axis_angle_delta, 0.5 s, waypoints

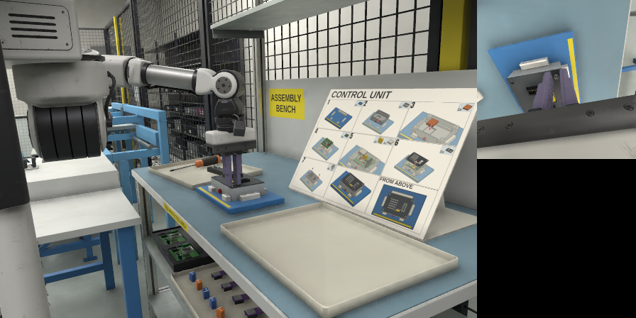R 605 32 918, 0 0 -100, -97 24 0, 12. Base. Camera 48 -628 1145, 65 74 -20, 75 -66 -5

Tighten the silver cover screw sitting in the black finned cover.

position: 0.0 0.0 0.0; rotation: 0.00 0.00 1.00 34.6; gripper: 0.0
